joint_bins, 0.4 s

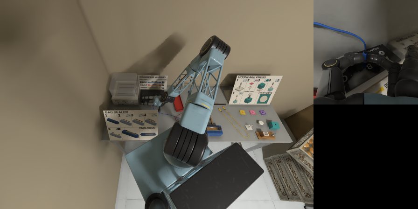R joints 57 75 26 120 -22 -21 -84, 594 -156 49, 49 26 -83, 45 74 50, 6, tips 0 -17 158, 30 116 164, 0 12 160, -30 119 162. Torso joints 810. Base. Head -32 57. Camera -1 167 1097, 46 -28 -84, -52 -85 0

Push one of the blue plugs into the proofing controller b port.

128 128 128 128 128 128 128 11 128 125 130 128 129 128 128 133 130 128 129 128 128 128 128 128 128 128
